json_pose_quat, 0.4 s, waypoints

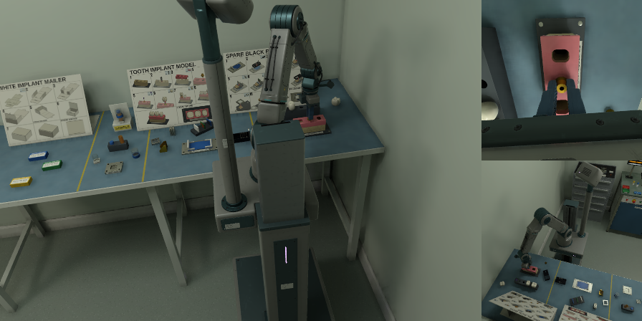R 424 -230 86, 0 0 -100, -100 -8 0, 14. Base. Camera -993 124 1032, 78 -1 -63, -9 -99 -10
{"arm": {"position": [0.424, -0.230, 0.086], "rotation": [0.001, 0.736, -0.677, 0.000], "gripper": 0.014}, "base": [0.000, 0.000, 0.000]}

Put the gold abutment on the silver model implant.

{"arm": {"rotation": [0.003, 0.733, -0.680, 0.000], "gripper": 0.035}, "base": [0.000, 0.000, 0.001]}
